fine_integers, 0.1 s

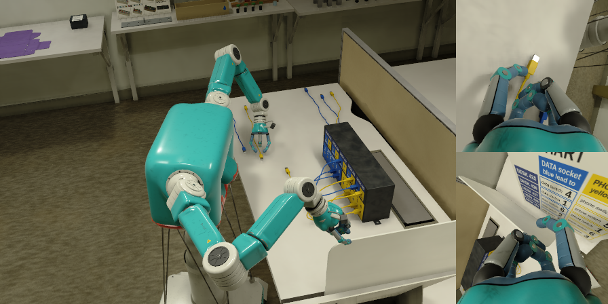R 530 -336 1024, 64 0 -77, -77 0 -64, 0, tips 0 18 96, 19 0 123, 0 -16 69, -18 0 123. L 202 472 739, 4 -64 -77, 5 -76 64, 0, tips 0 -18 96, 18 0 123, 0 16 68, -19 0 123. Base. Camera 394 -1317 2014, -16 80 -58, 99 14 -7
53033,-33569,102407,-18177,18186,-6660,0,0,1757,9609,1857,0,12328,0,-1577,6900,-1822,0,12344,20154,47152,73895,24418,791,314,0,0,-1780,9583,1811,0,12328,0,1610,6755,-1880,0,12276,0,0,0

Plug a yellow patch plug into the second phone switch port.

53062,-33553,102395,-18181,18188,-6657,0,0,2376,8545,1835,0,12333,0,-1691,7633,-1812,0,12347,20502,45953,72830,24419,788,299,0,0,-2326,8514,1803,0,12331,0,1641,7625,-1874,0,12280,-1,3,-1
